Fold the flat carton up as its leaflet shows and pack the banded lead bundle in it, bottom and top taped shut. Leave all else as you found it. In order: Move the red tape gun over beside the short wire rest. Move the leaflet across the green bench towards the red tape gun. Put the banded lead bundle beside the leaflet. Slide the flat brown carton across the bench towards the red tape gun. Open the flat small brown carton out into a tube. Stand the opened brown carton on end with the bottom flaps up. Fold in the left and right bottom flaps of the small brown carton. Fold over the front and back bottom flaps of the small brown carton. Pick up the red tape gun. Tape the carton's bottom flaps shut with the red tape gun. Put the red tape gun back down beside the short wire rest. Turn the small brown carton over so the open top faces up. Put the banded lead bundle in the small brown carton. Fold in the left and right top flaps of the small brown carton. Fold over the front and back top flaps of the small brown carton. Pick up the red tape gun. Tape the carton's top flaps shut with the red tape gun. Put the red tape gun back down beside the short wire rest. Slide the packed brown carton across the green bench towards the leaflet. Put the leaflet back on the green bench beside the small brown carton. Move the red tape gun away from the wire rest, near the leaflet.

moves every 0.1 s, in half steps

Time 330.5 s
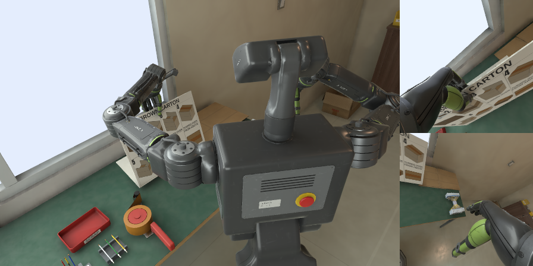C536 R579639480500600500491500600096t515488623i521606624m504606625r487607622l472604602e647628445 L441665522514598484566479428000t516465623i521453625m505453625r487447620l473450609e430619437

L418496525502498500500
L418496499e494496498
L422498474e474498478
L426498452e457500458
L435500440e452502450
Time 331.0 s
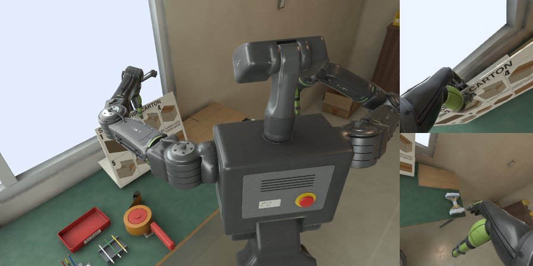C536 R579639480500600500491500600096t515488623i521606624m504606625r487607622l472604602e647628445 L421666522514598484567479429000t516465623i521453625m505453625r487447620l473450609e425619432

L437502435
L443502437
L460510451
L481516468
L495510486
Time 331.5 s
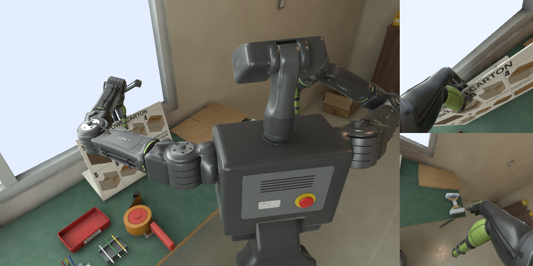C536 R579639480500600500491500600096t515488623i521606624m504606625r487607622l472604602e647628445 L406669507514598485567479429000t516465623i521453625m505453625r487447620l473450609e415620418

hold
Lt503475490m500509495
hold
hold
hold
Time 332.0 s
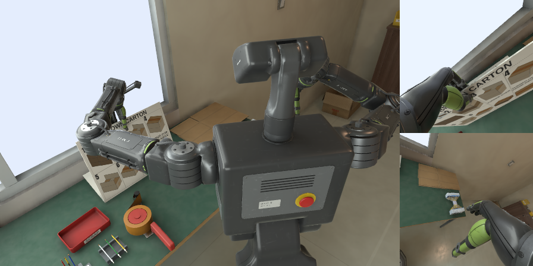C536 R579639480500600500491500600096t515488623i521606624m504606625r487607622l472604602e647628445 L406670506514598485567479429000t516465623i521453625m502453625r487447620l473450609e415621418

hold
L504494496
hold
hold
hold
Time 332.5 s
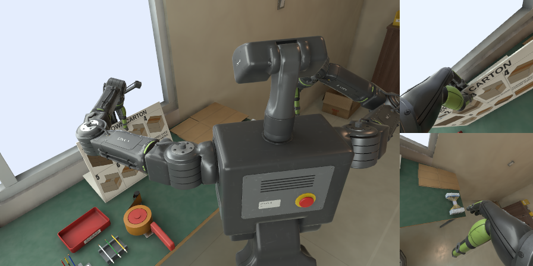C536 R579639480500600500491500600096t515488623i521606624m504606625r487607622l472604602e647628445 L406670506514598485567479429000t516465623i521453625m502453625r487447620l473450609e415621418

L515496485
L529500470
L533506467
L526516472
L507526493
